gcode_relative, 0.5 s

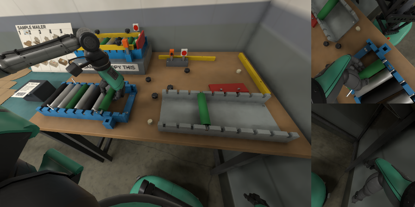R 224 -289 603, 0 0 -100, 100 0 0, 96, tips 15 -12 123, 21 106 124, 4 106 125, -13 107 122, -28 104 102. L 362 371 911, -14 53 -84, -21 81 54, 25, tips 15 -28 124, 21 -68 126, 4 -68 125, -12 -68 122, -28 -64 109. Base. Head 24 42. Camera 148 34 1250, 56 30 -77, 40 -91 -7

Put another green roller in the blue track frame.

T2 G91 G1 X0.1 Y0.0 Z-11.2 A0.0 B0.0 C0.0 S10.8
